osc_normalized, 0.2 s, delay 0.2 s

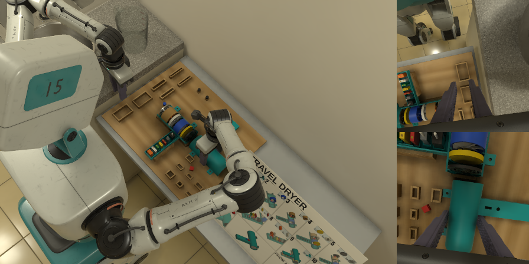R 473 -127 23, 1 0 -100, 100 5 1, 66. L 334 205 157, 0 0 -100, 1 100 0, 28. Base. Camera 7 -468 1279, 35 31 -89, 76 -64 7

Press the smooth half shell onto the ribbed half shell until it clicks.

[-0.002, 0.006, 0.150, 0.000, 0.000, 0.000, 0.13, 0.000, 0.000, 0.000, 0.000, 0.000, 0.000, 0.57, 0.000, 0.000, 0.000]
